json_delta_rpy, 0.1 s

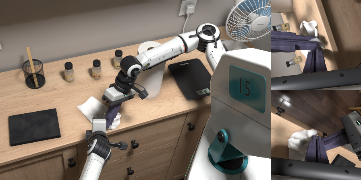R 478 -166 884, 13 37 -92, 34 85 40, 2. L 520 -173 859, 37 -74 -56, -24 51 -83, 2. Camera 176 516 1962, 19 -62 -76, -92 -39 9

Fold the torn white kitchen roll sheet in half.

{"right": {"grip": 0.00}, "left": {"position": {"x": 0.3, "y": 0.3, "z": 0.3}, "grip": 0.12}}
